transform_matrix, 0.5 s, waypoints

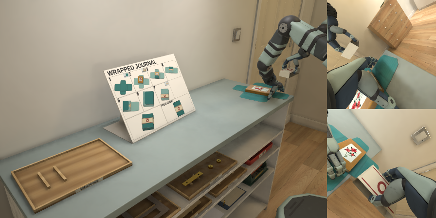R 451 -190 977, 0 0 -100, 100 0 0, 44, tips 12 10 104, 17 71 105, 3 62 105, -10 65 102. L 435 -28 866, -1 -14 -99, 7 99 -14, 81, tips 12 30 90, 18 -107 93, 4 -107 94, -11 -108 90. Base. Camera -174 1372 1397, 68 -61 -40, -67 -75 0
right matrix: -0.003 1.000 0.002 0.451 1.000 0.003 0.003 -0.190 0.003 0.002 -1.000 0.977; gripper: 0.044; thumb: 0.012 0.010 0.104; index: 0.017 0.071 0.105; middle: 0.003 0.062 0.105; ring: -0.010 0.065 0.102
left matrix: -0.998 0.065 -0.012 0.435 0.067 0.988 -0.137 -0.028 0.003 -0.138 -0.990 0.866; gripper: 0.081; thumb: 0.012 0.030 0.090; index: 0.018 -0.107 0.093; middle: 0.004 -0.107 0.094; ring: -0.011 -0.108 0.090
base: 0.000 0.000 0.000

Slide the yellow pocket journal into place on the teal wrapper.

right matrix: -0.003 1.000 0.002 0.452 1.000 0.003 0.003 -0.190 0.003 0.002 -1.000 0.977; gripper: 0.029; thumb: 0.012 0.016 0.104; index: 0.017 0.069 0.105; middle: 0.003 0.059 0.105
left matrix: -0.998 0.068 -0.011 0.413 0.069 0.987 -0.144 -0.038 0.001 -0.144 -0.990 0.864; thumb: 0.013 0.029 0.091; index: 0.017 -0.108 0.092
